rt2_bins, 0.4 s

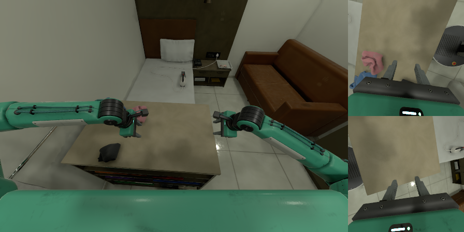R 472 -218 1033, 42 24 -88, 91 -10 40, 50. L 449 175 1045, 26 -17 -95, -96 -6 -26, 50. Base. Head 0 50. Camera 132 0 1535, 64 0 -77, 0 -100 0

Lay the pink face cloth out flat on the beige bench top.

0 128 128 111 128 128 128 140 128 128 111 128 128 128 139 128 128 128 128 128
